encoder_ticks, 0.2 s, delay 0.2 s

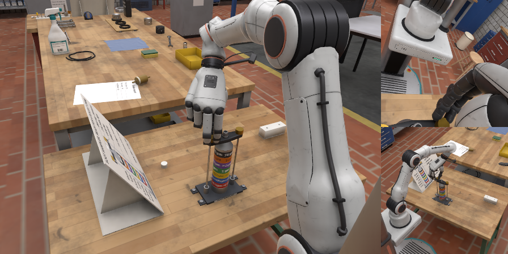R joints 6 26 85 -33 131 156, 518 -14 249, 0 0 -100, -87 50 0, 14, tips 18 48 176, 34 79 178, 9 87 177, -14 60 80, -31 60 73. Torso joints 505. Base. Camera -100 295 725, 78 -30 -55, -34 -94 3
2117,2341,3011,1672,3537,3817,14,18,48,176,34,79,178,9,87,177,-14,60,80,-31,60,73,505,0,0,2048

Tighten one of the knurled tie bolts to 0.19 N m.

2117,2341,3012,1676,3533,3820,15,18,47,177,34,80,177,9,89,177,-14,60,79,-30,60,73,505,0,0,2048
